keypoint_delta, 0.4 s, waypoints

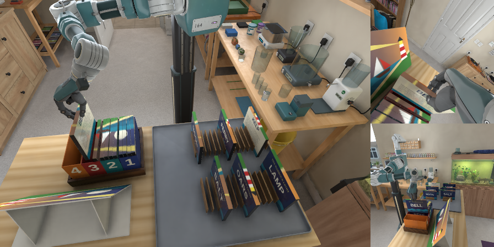R -356 478 450, -1 100 -5, -98 -2 -20, 9, tips 15 34 124, 23 58 125, 6 58 125, -10 43 56, -22 42 51. Base. Camera 757, 1 76 65, 100 -1 0

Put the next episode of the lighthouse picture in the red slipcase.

R506513504490500499507500503t501517494i499492497m500492497r500500500l500500500 B500500500
